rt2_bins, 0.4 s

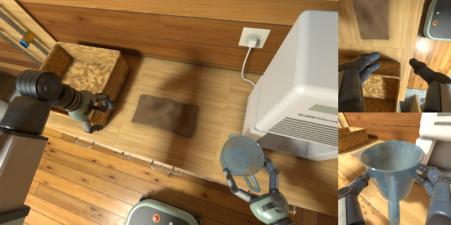R 575 -273 131, 77 56 -32, 59 -81 0, 93, tips 0 -57 146, 12 55 147, -12 51 147. L 602 203 191, 9 0 -100, -100 0 -9, 60, tips 0 39 145, 12 -38 146, -12 -38 146. Camera 494 -148 705, 31 24 -92, 29 -94 -15

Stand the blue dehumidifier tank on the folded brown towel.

0 165 198 133 127 128 139 96 128 128 128 128 128 128 128 128 128 128 128 128 128 128 128 133 128 128 128 128 128 128 128 128 128
